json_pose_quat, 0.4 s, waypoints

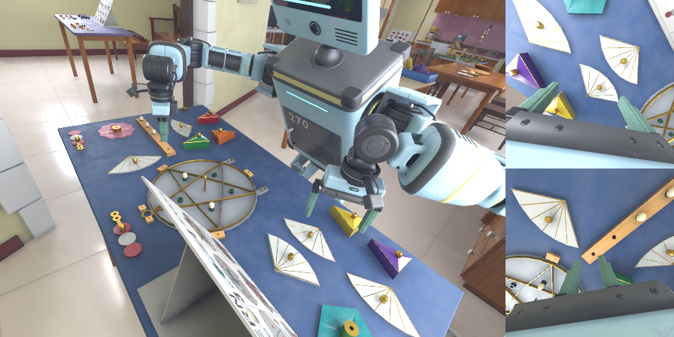R 534 -255 75, 0 0 -100, -47 -88 0, 32. L 381 308 107, 0 0 -100, 57 -82 0, 110. Base. Camera 811 449 495, -58 -57 -58, -76 63 14
{"right": {"position": [0.534, -0.255, 0.075], "rotation": [0.001, -0.970, 0.242, 0.002], "gripper": 0.032}, "left": {"position": [0.381, 0.308, 0.107], "rotation": [0.001, 0.954, 0.299, 0.001], "gripper": 0.110}, "base": [0.000, 0.000, 0.000]}

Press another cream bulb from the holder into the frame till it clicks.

{"right": {"position": [0.525, -0.374, 0.064], "rotation": [0.001, -0.966, 0.258, 0.001]}, "left": {"position": [0.381, 0.308, 0.108]}}
